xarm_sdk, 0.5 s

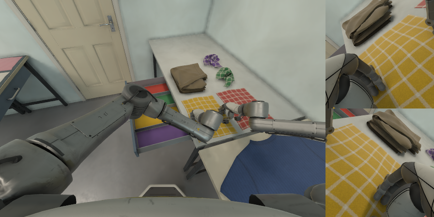R 577 -397 816, 1 0 -100, 94 33 1, 28, tips 15 30 133, 25 74 135, 7 75 135, -11 74 131. L 533 -220 816, 1 0 -100, -99 -14 -1, 34, tips 15 -26 134, 25 -77 135, 6 -77 135, -11 -75 131. Base. Head 0 52. Camera 131 -4 1470, 62 0 -79, 0 -100 0
right.set_servo_cartesian([577.2, -396.8, 815.9, 179.5, 0.1, 109.2])
right.set_gripper_position(233)
right.move_thumb(15.2, 29.7, 133.5)
right.move_index(24.6, 73.9, 134.9)
right.move_middle(6.5, 74.9, 134.8)
right.move_ring(-11.5, 74.2, 131.2)
left.set_servo_cartesian([532.8, -219.9, 816.2, -179.6, -0.2, -81.8])
left.set_gripper_position(279)
left.move_thumb(14.6, -26.3, 133.8)
left.move_index(24.6, -76.6, 134.9)
left.move_middle(6.0, -76.5, 135.2)
left.move_ring(-11.4, -75.3, 131.4)
base.move(0.0, 0.0, 0.0)
head.move(-0.1, 51.6)

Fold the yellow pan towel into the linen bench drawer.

right.set_servo_cartesian([577.0, -396.8, 815.7, 179.5, 0.1, 109.2])
right.set_gripper_position(327)
right.move_thumb(13.4, 21.4, 135.0)
right.move_index(24.6, 79.9, 135.9)
right.move_middle(6.5, 77.5, 134.9)
right.move_ring(-11.5, 77.8, 131.1)
left.set_servo_cartesian([532.8, -219.8, 816.6, -179.6, -0.1, -81.8])
left.set_gripper_position(170)
left.move_thumb(15.2, -34.7, 132.1)
left.move_index(24.6, -71.7, 133.7)
left.move_middle(6.0, -72.3, 134.2)
left.move_ring(-11.4, -70.7, 131.4)
base.move(-0.1, -0.1, 0.0)
